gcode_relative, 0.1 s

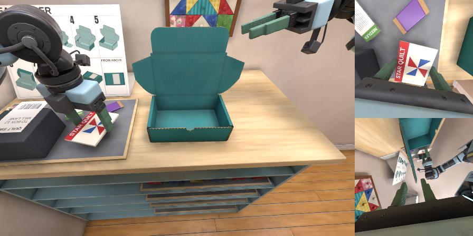R 595 -194 1093, 0 95 -32, -100 2 5, 36. L 488 206 910, 0 0 -100, -27 -96 1, 84. Base. Head -3 46. Camera 232 -4 1182, 70 -4 -72, -5 -100 0

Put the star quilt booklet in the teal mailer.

T2 G91 G1 X0.7 Y-3.3 Z6.3 A0.0 B0.0 C0.4 S80.8
